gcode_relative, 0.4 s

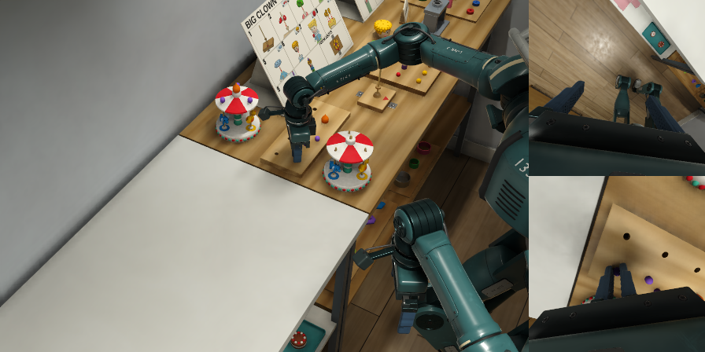R 527 -350 30, 0 0 -100, 16 -99 0, 12. L 340 240 242, 0 0 -100, 0 -100 0, 110. Base. Camera 541 959 1261, 4 -71 -71, -100 -5 -1

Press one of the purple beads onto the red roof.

T1 G91 G1 X-2.2 Y1.3 Z18.3 A0.0 B0.1 C0.5 S0.2
